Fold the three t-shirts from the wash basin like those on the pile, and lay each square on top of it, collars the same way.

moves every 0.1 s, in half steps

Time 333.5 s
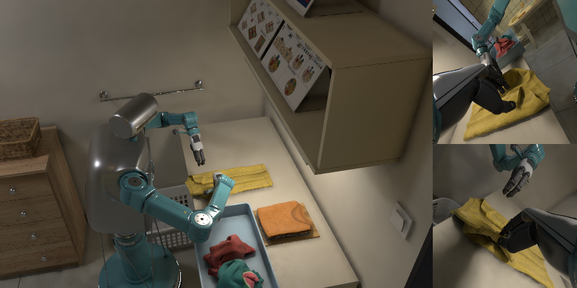C537 R492832603496596526486474595000t516542622i520556624m504557624e476786501 L468818638507599486460516590031t515476624i521430625m504430625e414804716

R485476517496498500500 L482488563503468503500t500502500i500498500m500498500
R479478522496496500500 L485494554505472502500i500499500
R476478525495494498500 L490496545505474502500t500502500i500499500
R471480531495494498500 L491498536503476503500
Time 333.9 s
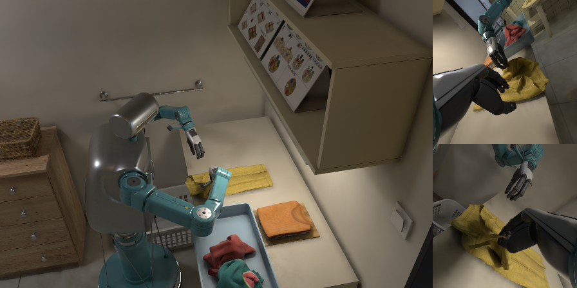C537 R487827608496597522482478596000t516542622i520556624m504557624e478782505 L465816651508599491440512579035t515478624i521428625m504428625e402796723

R470484532496496500500 L491498532503478503500
R468496532496496501500 L494498524503482503500
R467506531498496501500 L497500519503486503500
R470512532500494500500 L497500514501490502500
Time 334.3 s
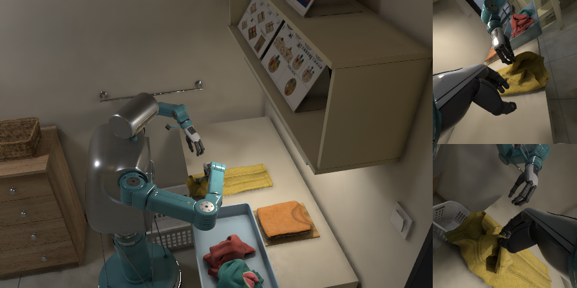C537 R480826615495598520479480596000t516542622i520556624m504557624e481780511 L464816656507600494430509571036t514479624i521428625m504428625e396791725

R471516531 L497500510501492502500
R476522525502496499500e507506523 L498500505501492502500
R480528519 L500500504e495488504
R481528518500498500500 L498500505500496500500
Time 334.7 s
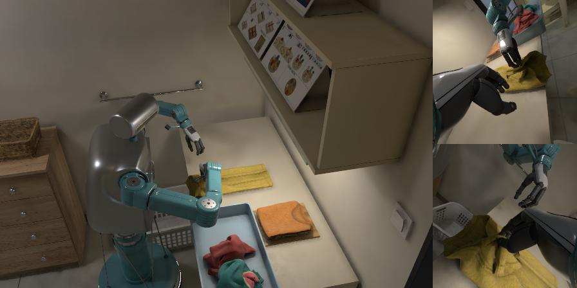C537 R476831619495598520477479595000t516542622i520556624m504557624e482782516 L463816657506600494427509568036t514479624i521428625m504428625e395789726

R483526518500498500500 L497500503500496500500
R489518511 L498502501500496500500
R497508503
hold
hold
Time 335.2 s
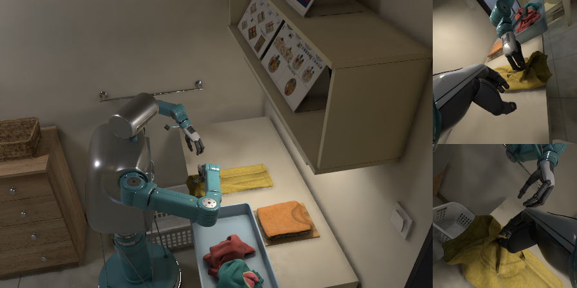C537 R473834622495598520476479595000t516542622i520556624m504557624e483784519 L463816657506600494426509566036t514479624i521428625m504428625e394787727

R500500500
R500506500
R500512500t501507498i500492498
R500512500t501505498i500494498m500499499
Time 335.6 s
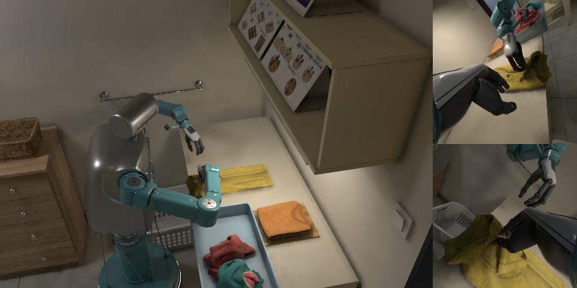C537 R473836622495598520476479595000t516542622i520556625m504557624e482785519 L463816657507600494426509566036t514479624i521428625m504428625e394787727

R498506501t501505499m500499500
R499502503t500502500i500497499m500501501
R498500505t500495501i500502500m500503501
R498496505t499487502i501509501m500508501
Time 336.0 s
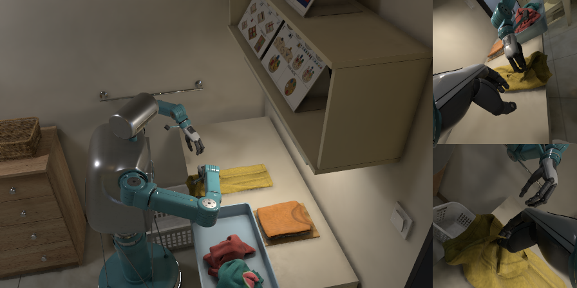C537 R473836622495598520476479595001t516541623i521556625m504558625e483785519 L463816657507600494426509566036t514479624i521428625m504428625e394787727

R497492503t500491502i500505501m500503501
R496484501500502500500t500489501i500508501m500506501
R498476501500504500500t500497500i500502500m500501500
R499466496500504500500t500495500i500505500m500505500
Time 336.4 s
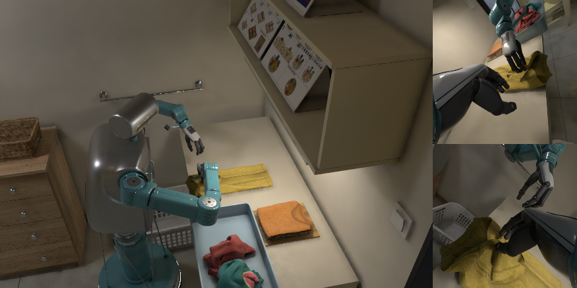C537 R472832623495598520478479595020t515529624i521564625m504564625e483783519 L463816657507600494426509566036t514479624i521428625m504428625e394787727

R498460490500506500500t500499500i500501500m500501500
R497456477497516499500t500496500i500504500m500504500
R498454464496528500500t500498500i500501500m500502500
R500456452496532500500t500497500i500503500m500503500
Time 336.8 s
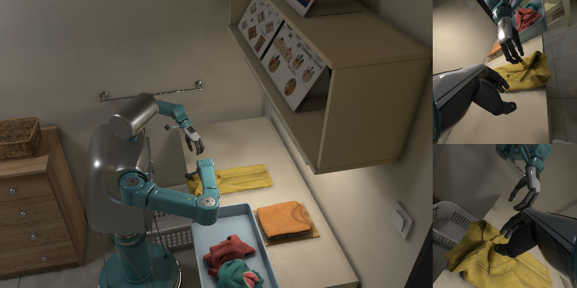C537 R472824618498598519488481597026t515526624i521567626m504567626e482777514 L463816657507600494426509566036t514479624i521428625m504428625e394787727

R502460447496534500500
R503470449494532500500t500498500i500502500m500502500
R503480454494530502500t500498500i500502500e487478462
R504488457494528502500t500498500m500502500
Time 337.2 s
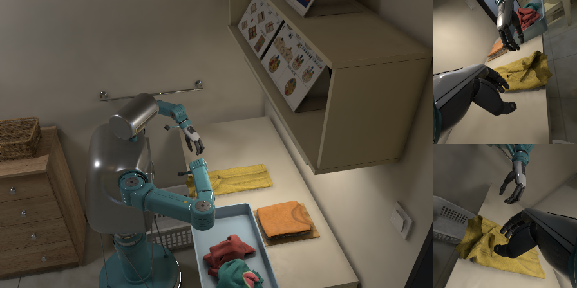C537 R473817607502599515514484598031t515524624i521570626m504570626e479772504 L463816657507600494426509566036t514479624i521428625m504428625e394788727

R504492457494528500500t500498500i500502500
R502494456492528501500
R500496457492528501500t500498500m500501500
R501500461494528502500
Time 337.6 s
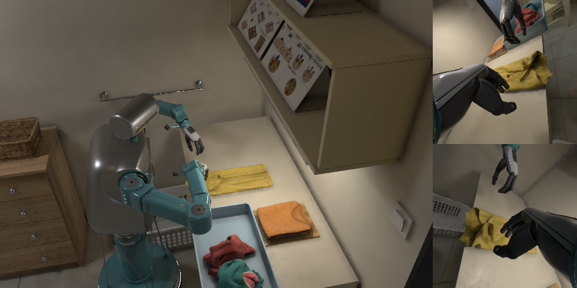C537 R473816597504599510534489594034t515522624i521571626m504571626e476771498 L463816657507600494426509566036t514479624i521428625m504428625e394788727

R504502462496530501500i500501500m500501500
R504502462498528501500
R504500468498522501500
R503500481498512501500
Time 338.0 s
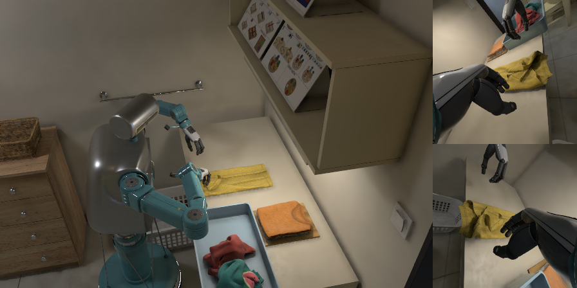C537 R474817591504600508549490587035t515522624i521572626m504572626e473771493 L463816657507600494426509566036t514479624i521428625m504428625e394788727

R502500495498504501500
hold
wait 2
B499500500
B491500500
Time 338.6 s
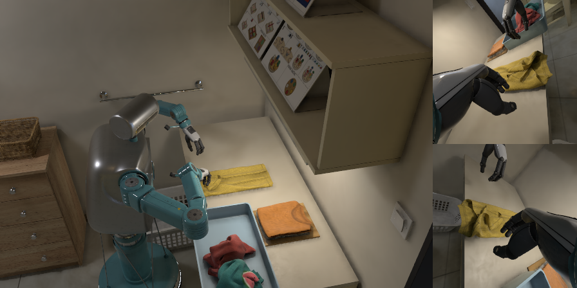C537 R474817590504600508551491586035t515522624i521572626m504572626e473771493 L463816657506600494426509566036t514479624i521428625m504428625e394788727

B476500501
B463500501
B459499501
B466499501
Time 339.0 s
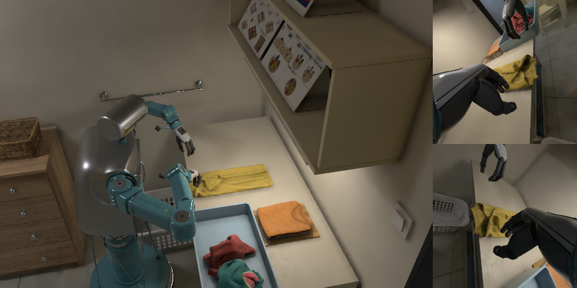C537 R461816588504600508550491586035t515522624i521572626m504572626e460771490 L449816655507600494425509566036t514479624i521428625m504428625e380788724

B482500501
hold
hold
hold
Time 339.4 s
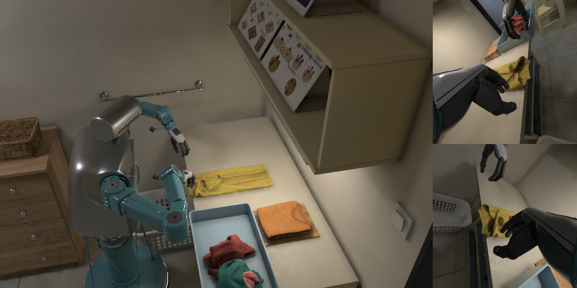C537 R457817587504600507550491586035t515522624i521572626m504572626e456771490 L445816654506600494425509566036t514479624i521428625m504428625e375788724

hold
hold
hold
R507516517498504501500m500501500 L511516478501496502500
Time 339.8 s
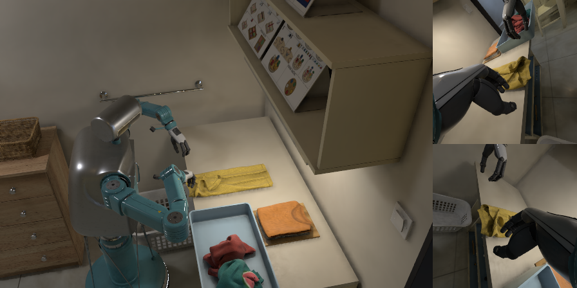C537 R457817587504600508550491586035t515522624i521572626m504572626e456771490 L445816654507600494425509566036t514479624i521428625m504428625e376788724

R513530533498510501500t500499500i500501500 L519532456501492502500i500499500m500499500
R519538542498512501500 L525538445503490501500
R518536538496512501500 L523536445503488501500t501501500
R516534534496512501500 L522536448503488501500
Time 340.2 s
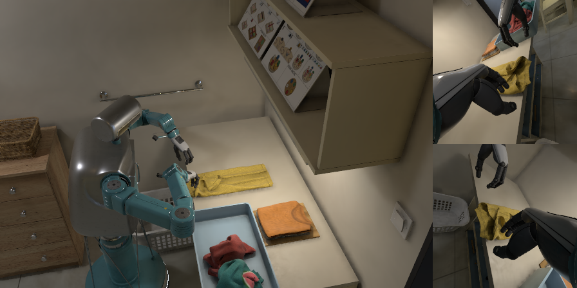C537 R460823594504600505557494582037t515521624i521573626m504573626e461776500 L449823644505600496421507561037t515479624i521427625m504427625e388802717

R515536533498512501500 L521538457501490504500
R512538525498508501500 L518542469501494502500
R509538516500506500500 L513542480503496501500
R504538509500504500500 L508542488
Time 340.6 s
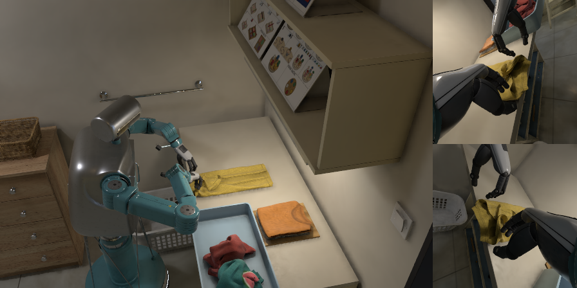C537 R463831600503600503562496578037t515521624i521573626m504573626e463781507 L453832637504600498418504556038t515480624i521427625m504427625e395810710

R503540507e500520511 L504542494500498500500
R502542506498502501500 L503542497500498500500
R500540506 L502538495
R501526502500502500500 L502524495
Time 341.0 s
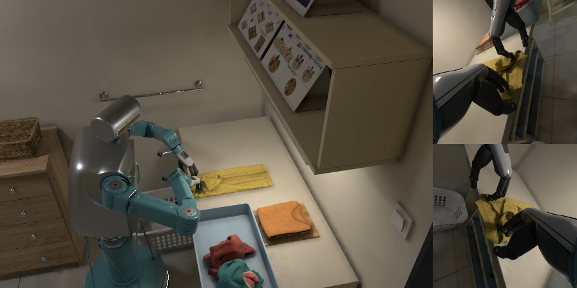C537 R463840601502600502563497577037t515521624i521573626m504573626e463786509 L454840636503600498417504555038t515480624i521427625m504427625e393814708

hold
R500500500
L501500502
hold
hold
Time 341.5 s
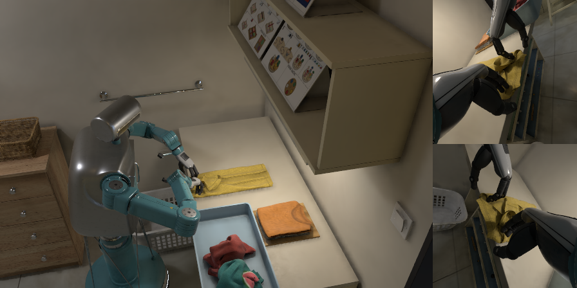C537 R463841601503600503564496577037t515521624i521573626m504573626e463787509 L454841636503600498417504555038t515480624i521427625m505427625e392815708

Lm501499500
R501500502
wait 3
Rt501502500i500498500m500499500 Lt500499500m499500500
Rt501507499i500495499m500497499 Lt500495500i500503500m499501500
Rt501503500i500498500m500498500 Lt500498500i500502500m500502500
Rt501507499i500495499m500497499 Lt500497500i500502500m500501500
Rt500498500i500500501m500499500 Lt500492498i500506499m500504499
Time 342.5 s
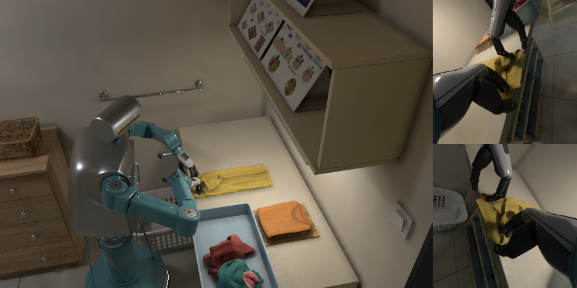C537 R463841601503600503564496577030t516525624i521570625m504571625e463787509 L454841636503600498417504555033t515477624i521429625m504428625e392815708

Lt500499500i500501500m499500500
Rt499498500i500501500 Lt500496499i500503499m500502500
Rt500504500i500497499m500499500 Lt500502501i500500501
Rt500500501m500498500 Lt500501500m501500500
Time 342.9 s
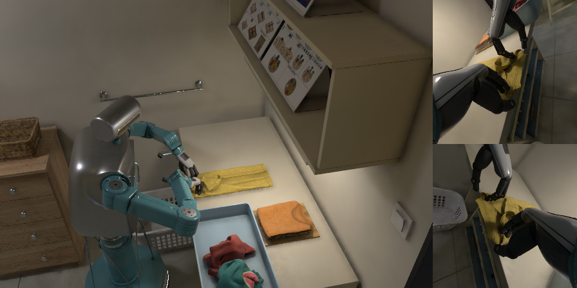C537 R463841601503600503564496577029t515525624i521569625m504570625e463787509 L454841636503600498417504555027t515473624i521432625m504430625e392815708

Rt500501500m500499500 Lt500495499i500504500m500501500
Rt500506499i500494499m500497499 Lt500500501i500501500m500503501
Rt500502500i500500501m501500500 Lt500496500i500504499m500501500
Rt500505499i500498500m500498500 Lt500502501i500502500m500501500
Rt500500501m500496501 Lt500499500m500505500
